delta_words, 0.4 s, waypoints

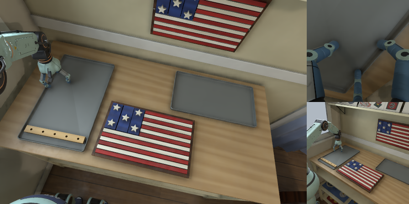R -407 788 521, -1 100 0, -98 -1 19, 90, tips 0 -53 146, 47 25 147, -46 26 147. Base. Camera 1647, 9 88 46, 99 -10 0

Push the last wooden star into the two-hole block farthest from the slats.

R left 5 down 1 away 7 cw 1 close 1t500500500i497503500m500500500 B500500500
